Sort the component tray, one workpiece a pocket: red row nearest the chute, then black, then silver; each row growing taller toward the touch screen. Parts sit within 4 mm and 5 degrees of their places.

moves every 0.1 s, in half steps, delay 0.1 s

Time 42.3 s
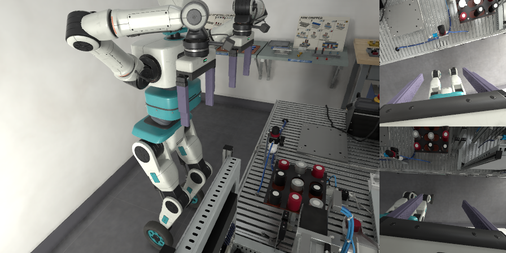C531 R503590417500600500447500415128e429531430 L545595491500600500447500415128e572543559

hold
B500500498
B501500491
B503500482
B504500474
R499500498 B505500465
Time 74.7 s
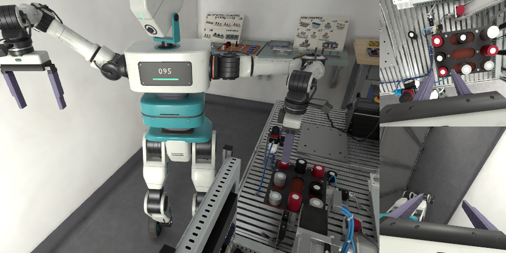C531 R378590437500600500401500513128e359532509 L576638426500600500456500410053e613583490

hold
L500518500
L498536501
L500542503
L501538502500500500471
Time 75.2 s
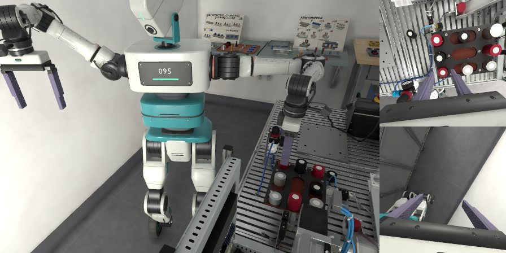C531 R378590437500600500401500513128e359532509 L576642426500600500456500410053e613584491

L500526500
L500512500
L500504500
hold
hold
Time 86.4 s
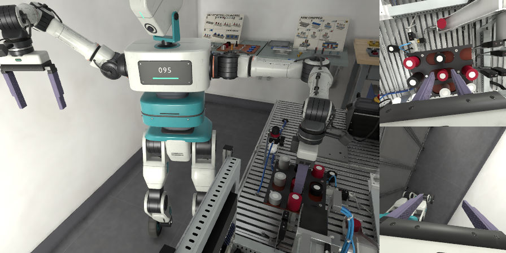C531 R378590437500600500401500513128e359531509 L579648401500600500456500410053e607580470

hold
hold
hold
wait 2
L500476500
L500450500
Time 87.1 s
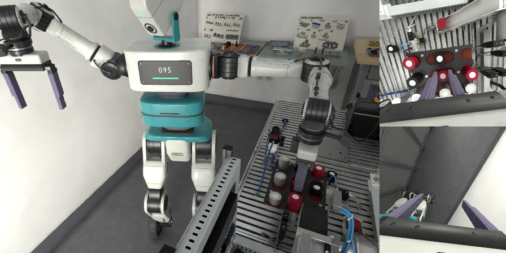C531 R378590437500600500401500513128e359531509 L579648401500600500456500410033e607580470

L502438489
L507444471e487478478
L507466447
L507488427
L507506419499500498500
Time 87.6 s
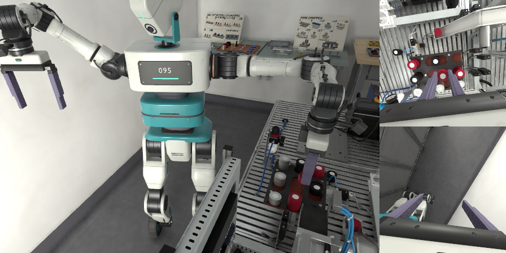C531 R378590437500600500401500513128e359531509 L580635393499600501456500410033e604576465

L507516419
L507520437
L505518458
L502512479
L501504492
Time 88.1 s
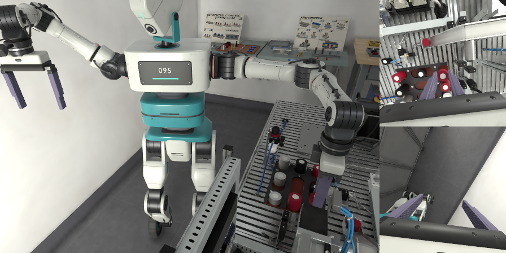C531 R378590437500600500401500513128e359531509 L582639376500600500457500410033e594575450

hold
hold
L500518503
L498536504
L500540503
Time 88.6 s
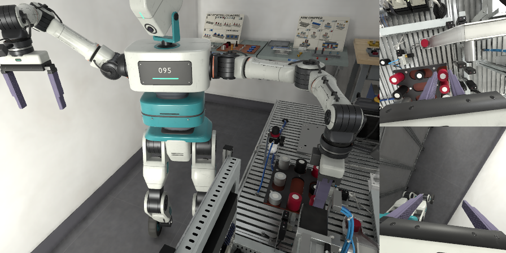C531 R378590437500600500401500513128e359531509 L582642376500600500456500410033e594576450

L500532500e501504502
L499522498
L500512497500500500519
L502508499
hold
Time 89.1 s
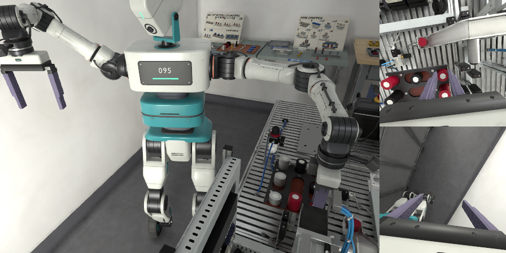C531 R378590437500600500401500513128e359531509 L582648376500600500457500410033e594578450

hold
hold
hold
L501478502
L498458501
L489448505
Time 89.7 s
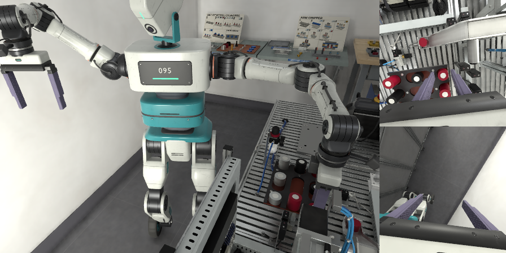C531 R378590437500600500401500513128e359531509 L582645376500600500457500410052e594578450

L476452512
L462474522
L449498528
L456508524
L469506515
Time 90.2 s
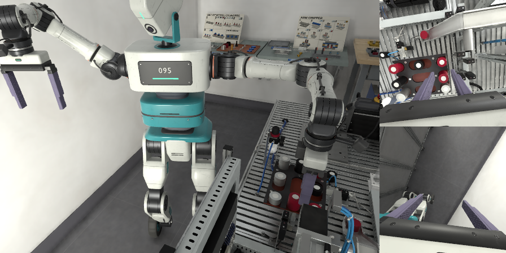C531 R378590437500600500401500513128e359531509 L573638381500600500457500410052e596575452

L483504507
hold
hold
hold
L501518502
L501536502e502504503
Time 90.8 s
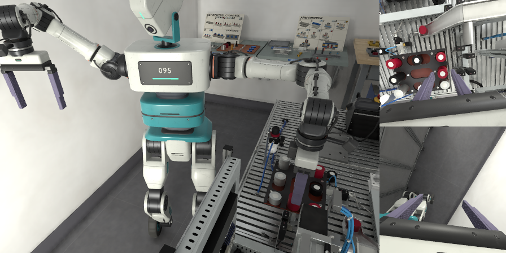C531 R378590437500600500401500513128e359531509 L570639382500600500457500410052e596576452

L500542500
L499536498500500500471
L500524500
L500512500
hold
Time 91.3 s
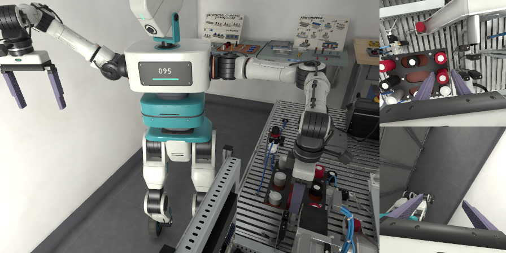C531 R378590437500600500401500513128e359532509 L570648382500600500457500410052e596578452

hold
hold
hold
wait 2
L500474500
L502448503
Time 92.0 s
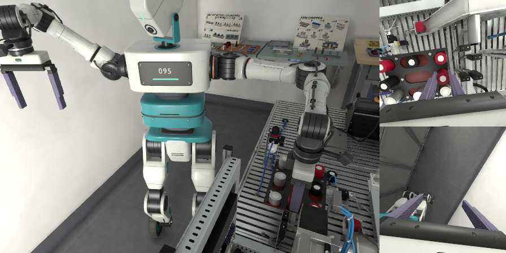C531 R378590437500600500401500513128e359532509 L570648382500600500457500410034e596578452

L509438516
L517446535
L531474561
L542504581
L538518571
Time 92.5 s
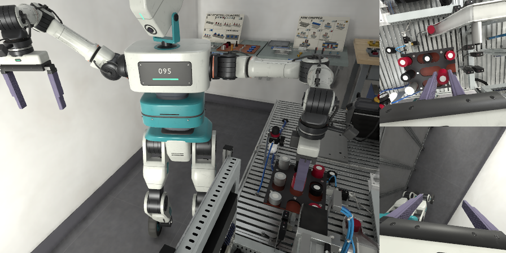C531 R378590437500600500401500513128e359532509 L575637392500600500457500410034e601576460

L524520549
L509512523
L502504506
L500500500500500500500
L500500500
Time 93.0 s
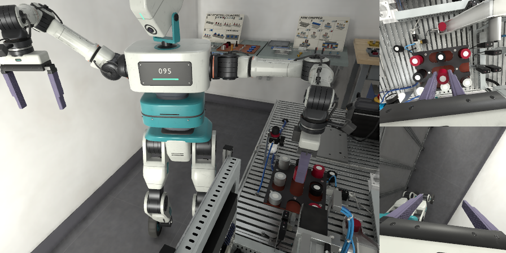C531 R378590437500600500401500513128e359532509 L579640401500600500457500410034e607579471

hold
L500504500
L500518500
L501534502
L500536500e501500502
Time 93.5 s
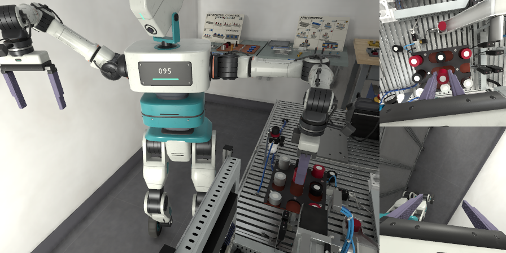C531 R378590437500600500401500513128e359532509 L579642401500600500457500410034e607579471

L500530500
L500522500
L500514500500500500519
L500506500
hold
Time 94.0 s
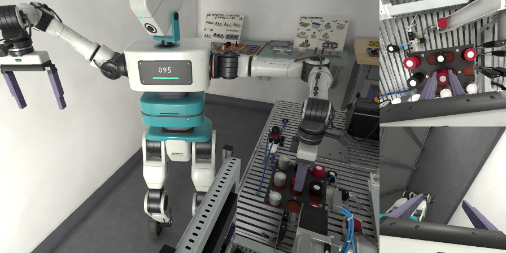C531 R378590437500600500401500513128e359531509 L579649401500600500457500410034e608580471

hold
hold
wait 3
L500480500
L502458499
L508448494
